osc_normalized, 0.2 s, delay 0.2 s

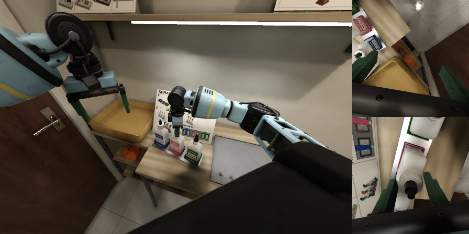R 505 -198 179, 0 0 -100, -93 36 0, 46. L 467 61 405, 0 0 -100, 0 100 0, 110. Base. Camera 110 -32 639, 71 -28 -65, -37 -93 0

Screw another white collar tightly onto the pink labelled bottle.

[-0.003, -0.003, -0.001, 0.000, 0.001, 0.655, 0.16, 0.000, 0.000, 0.000, 0.000, 0.000, 0.000, -1.00, 0.000, 0.000, 0.000]
